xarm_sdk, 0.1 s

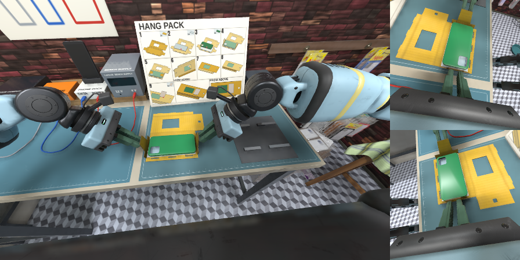R 446 -59 43, 1 61 -79, 100 -2 0, 10. L 449 151 43, -1 -62 -79, -100 2 0, 10. Base. Head -6 52. Camera 207 -8 388, 61 -7 -79, -11 -99 0
right.set_servo_cartesian([445.9, -59.5, 42.9, -179.9, -37.9, 88.7])
right.set_gripper_position(80)
left.set_servo_cartesian([449.4, 151.4, 42.8, -179.8, -38.2, -91.2])
left.set_gripper_position(78)
base.move(0.0, 0.0, 0.0)
head.move(-6.1, 51.9)

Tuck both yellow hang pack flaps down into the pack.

right.set_servo_cartesian([445.7, -51.4, 44.9, -179.9, -38.0, 88.7])
left.set_servo_cartesian([449.5, 143.3, 44.8, -179.8, -38.3, -91.2])
base.move(-0.1, -0.2, 0.0)
